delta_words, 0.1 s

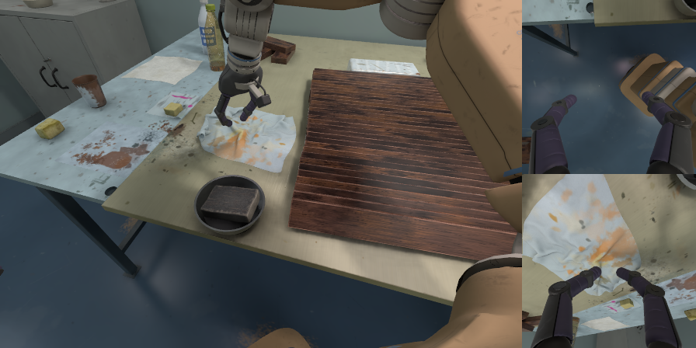R -58 308 481, -17 95 26, -83 0 -55, 22, tips 0 -20 146, 0 19 147. L -350 250 115, 6 98 20, 96 0 -28, 100, tips 0 58 146, 0 -58 147. Camera 1178, 0 72 70, 100 0 0

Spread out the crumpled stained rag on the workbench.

R left 1 tipaway 0t500501500i500500500 L right 0 open 1t500501500i500500500
